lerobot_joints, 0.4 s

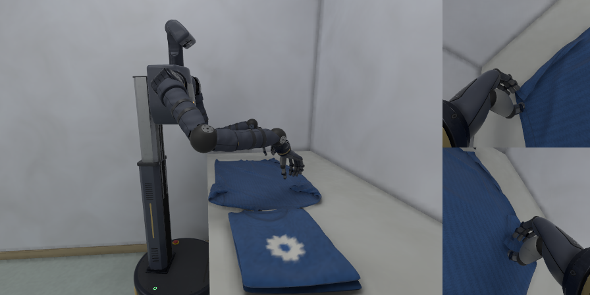R joints 42 42 -55 88 65 -47 -13, 582 -174 86, 4 4 -100, 70 71 6, 32, tips 15 23 124, 21 71 125, 4 70 125, -12 71 121, -28 73 109. L joints 9 19 -6 102 6 -70 21, 550 289 61, 5 1 -100, -98 -19 -5, 32, tips 15 -24 124, 21 -70 125, 4 -70 125, -13 -71 122, -28 -73 109. Torso joints 802. Base. Camera 378 -1178 447, -9 97 -23, 100 9 -2
{"right_j1.pos": 42.0, "right_j2.pos": 42.1, "right_j3.pos": -55.2, "right_j4.pos": 87.8, "right_j5.pos": 65.2, "right_j6.pos": -47.4, "right_j7.pos": -13.2, "right_grip.pos": 34, "right_thumb_x.pos": 15.3, "right_thumb_y.pos": 23.3, "right_thumb_z.pos": 124.4, "right_index_x.pos": 21.1, "right_index_y.pos": 70.7, "right_index_z.pos": 125.4, "right_middle_x.pos": 4.3, "right_middle_y.pos": 70.3, "right_middle_z.pos": 124.9, "right_ring_x.pos": -12.3, "right_ring_y.pos": 70.8, "right_ring_z.pos": 121.2, "right_little_x.pos": -27.5, "right_little_y.pos": 72.9, "right_little_z.pos": 108.9, "left_j1.pos": 8.5, "left_j2.pos": 18.6, "left_j3.pos": -6.2, "left_j4.pos": 101.5, "left_j5.pos": 6.3, "left_j6.pos": -69.6, "left_j7.pos": 21.3, "left_grip.pos": 33, "left_thumb_x.pos": 14.9, "left_thumb_y.pos": -23.6, "left_thumb_z.pos": 124.1, "left_index_x.pos": 20.7, "left_index_y.pos": -70.5, "left_index_z.pos": 125.1, "left_middle_x.pos": 4.0, "left_middle_y.pos": -70.3, "left_middle_z.pos": 125.2, "left_ring_x.pos": -12.7, "left_ring_y.pos": -71.3, "left_ring_z.pos": 122.0, "left_little_x.pos": -27.9, "left_little_y.pos": -72.6, "left_little_z.pos": 109.4, "t1.pos": 802.1, "forward.pos": 0.0, "left.pos": 0.0, "turn_left.pos": 0.0}

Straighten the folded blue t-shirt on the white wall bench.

{"right_j1.pos": 37.8, "right_j2.pos": 39.0, "right_j3.pos": -53.1, "right_j4.pos": 91.1, "right_j5.pos": 44.2, "right_j6.pos": -48.0, "right_j7.pos": 11.8, "right_grip.pos": 34, "right_thumb_x.pos": 15.1, "right_thumb_y.pos": 22.6, "right_thumb_z.pos": 124.4, "right_index_x.pos": 21.1, "right_index_y.pos": 70.7, "right_index_z.pos": 125.4, "right_middle_x.pos": 4.3, "right_middle_y.pos": 70.4, "right_middle_z.pos": 124.9, "right_ring_x.pos": -12.2, "right_ring_y.pos": 70.9, "right_ring_z.pos": 121.2, "right_little_x.pos": -27.5, "right_little_y.pos": 73.1, "right_little_z.pos": 108.9, "left_j1.pos": 7.9, "left_j2.pos": 16.1, "left_j3.pos": -6.5, "left_j4.pos": 100.1, "left_j5.pos": 0.6, "left_j6.pos": -67.2, "left_j7.pos": 25.1, "left_grip.pos": 33, "left_thumb_x.pos": 15.0, "left_thumb_y.pos": -23.5, "left_thumb_z.pos": 124.1, "left_index_x.pos": 20.7, "left_index_y.pos": -70.5, "left_index_z.pos": 125.1, "left_middle_x.pos": 4.1, "left_middle_y.pos": -70.5, "left_middle_z.pos": 124.6, "left_ring_x.pos": -12.6, "left_ring_y.pos": -71.3, "left_ring_z.pos": 122.0, "left_little_x.pos": -27.9, "left_little_y.pos": -72.8, "left_little_z.pos": 109.4, "t1.pos": 802.1, "forward.pos": 0.0, "left.pos": 0.0, "turn_left.pos": 0.0}
